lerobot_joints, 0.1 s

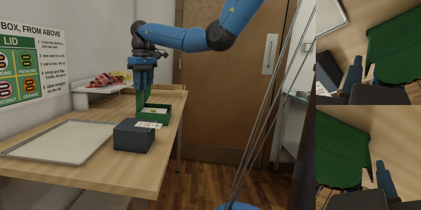R joints -14 33 64 0 -97 -34, 610 -83 967, 0 -1 -100, 75 -66 0, 27. L joints -14 25 77 0 -102 -10, 572 97 967, 0 0 -100, -40 -91 0, 22. Torso joints 812. Base. Camera 209 850 1100, 34 -91 -24, -93 -35 3
{"right_j1.pos": -14.1, "right_j2.pos": 32.7, "right_j3.pos": 64.0, "right_j4.pos": -0.3, "right_j5.pos": -96.8, "right_j6.pos": -34.5, "right_grip.pos": 28, "left_j1.pos": -13.6, "left_j2.pos": 25.1, "left_j3.pos": 76.6, "left_j4.pos": 0.0, "left_j5.pos": -101.6, "left_j6.pos": -10.3, "left_grip.pos": 23, "t1.pos": 811.7, "forward.pos": 0.0, "left.pos": 0.0, "turn_left.pos": 0.0}

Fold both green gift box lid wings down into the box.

{"right_j1.pos": -13.9, "right_j2.pos": 32.7, "right_j3.pos": 64.0, "right_j4.pos": 0.1, "right_j5.pos": -96.7, "right_j6.pos": -34.6, "right_grip.pos": 23, "left_j1.pos": -13.6, "left_j2.pos": 25.1, "left_j3.pos": 76.6, "left_j4.pos": 0.1, "left_j5.pos": -101.6, "left_j6.pos": -10.3, "left_grip.pos": 23, "t1.pos": 811.7, "forward.pos": 0.0, "left.pos": 0.0, "turn_left.pos": 0.0}
